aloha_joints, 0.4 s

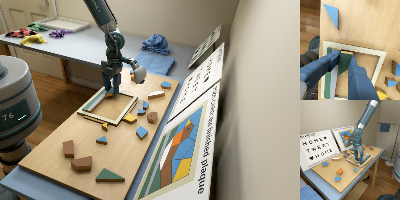R joints -47 40 113 0 27 130, 369 369 51, 0 0 -100, 99 13 0, 28. Torso joints 255. Camera 887 -199 554, -41 71 -58, 83 55 9
[-0.827, 0.700, 1.966, 0.002, 0.473, 2.263, 0.31, 0.255]

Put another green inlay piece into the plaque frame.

[-0.832, 0.699, 1.970, 0.002, 0.470, 2.268, 0.28, 0.255]
